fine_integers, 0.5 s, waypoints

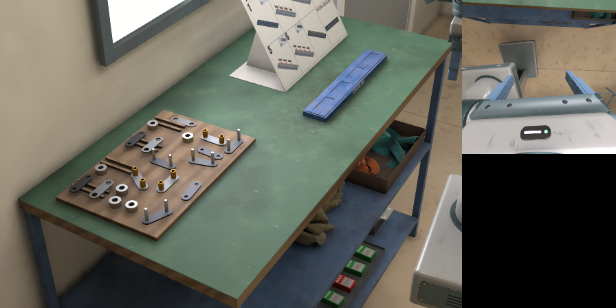R 210 -270 265, 0 0 -100, 0 -100 0, 110. Base. Camera 46 1270 1058, 35 -73 -58, -91 -42 -2
20997,-26965,26485,31412,2,17,11000,0,0,0

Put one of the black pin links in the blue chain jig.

21019,-26984,26475,31412,5,22,11000,12127,-627,-1041
